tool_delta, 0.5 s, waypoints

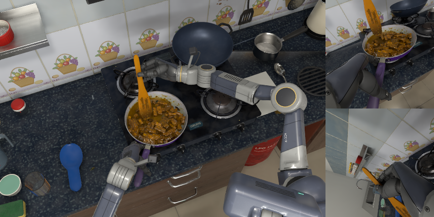R -104 950 744, -89 -10 -44, -45 23 86, 0, tips 15 39 123, 18 55 125, 3 52 125, -12 49 121, -27 48 109. L -93 1162 502, 36 93 10, 27 0 -96, 94, tips 15 7 124, 24 -101 126, 6 -101 125, -10 -40 66, -21 -39 59. Base. Camera 1351, -2 85 53, 100 2 0

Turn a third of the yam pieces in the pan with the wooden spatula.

R500500500t502527487i501484494m501493497r501496498l499500500 L500500500500500500499t500501500i500502500m500500500r500500500l500500500 B500500500
